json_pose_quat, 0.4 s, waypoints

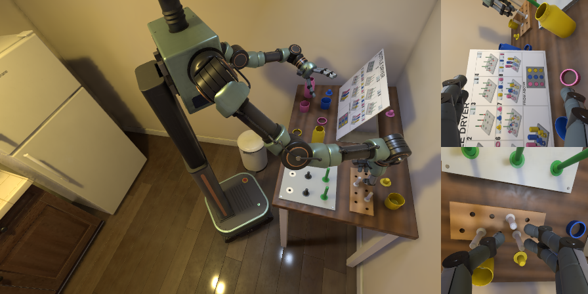R 504 -492 114, 2 15 -99, 51 85 14, 26, tips 0 -22 145, 12 21 147, -12 21 146. L 640 -38 215, 16 -88 -44, -35 36 -86, 126, tips 0 75 145, 12 -74 147, -12 -74 147. Base. Camera -36 -755 994, 7 63 -77, 90 -37 -23
{"right": {"position": [0.504, -0.492, 0.114], "rotation": [0.011, -0.265, -0.961, -0.077], "gripper": 0.026, "thumb": [0.000, -0.022, 0.145], "index": [0.012, 0.021, 0.147], "middle": [-0.012, 0.021, 0.146]}, "left": {"position": [0.640, -0.038, 0.215], "rotation": [0.026, 0.193, -0.825, 0.530], "gripper": 0.126, "thumb": [0.000, 0.075, 0.145], "index": [0.012, -0.074, 0.147], "middle": [-0.012, -0.074, 0.147]}, "base": [0.000, 0.000, 0.000]}

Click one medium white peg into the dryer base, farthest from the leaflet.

{"right": {"position": [0.504, -0.492, 0.062], "rotation": [0.006, -0.265, -0.961, -0.075], "gripper": 0.024, "thumb": [0.000, -0.021, 0.145], "index": [0.012, 0.020, 0.147], "middle": [-0.012, 0.019, 0.146]}}
